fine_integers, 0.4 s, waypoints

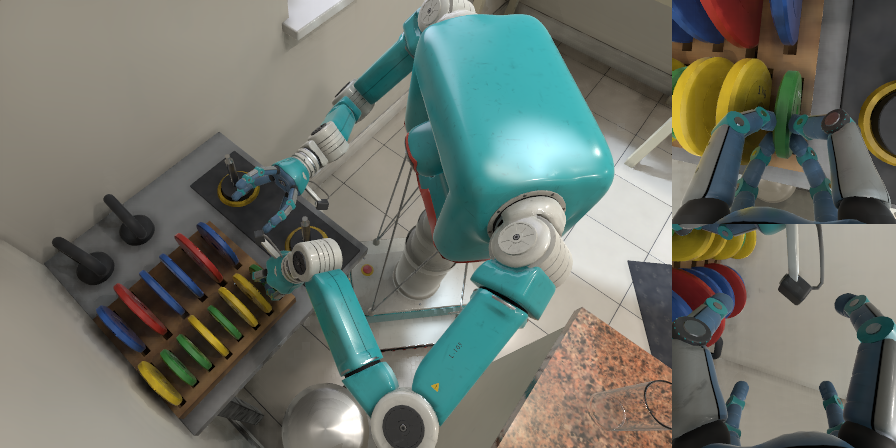R 480 79 974, 74 67 -1, 24 -25 94, 112, tips 0 -63 124, 62 0 123, 0 62 123, -62 0 123. L 476 175 830, 49 -20 -85, -4 -98 21, 13, tips 0 12 120, 13 0 121, 0 -14 122, -13 0 120. Base. Camera 382 499 1670, -7 -47 -88, -99 11 2
47984,7942,97426,11298,16766,19484,11183,0,-6275,12367,6240,0,12300,0,6248,12342,-6245,0,12322,47584,17534,83026,28341,251,7454,1253,0,1158,11953,1263,0,12127,0,-1435,12168,-1298,0,12027,0,0,0

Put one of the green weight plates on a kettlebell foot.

47951,7874,97506,11287,16763,19484,11238,0,-6262,12407,6268,0,12353,0,6307,12260,-6256,0,12263,47795,17562,87254,28265,141,7648,0,0,-542,10853,-1622,0,9836,0,1577,9843,1502,0,10027,-3,-4,1
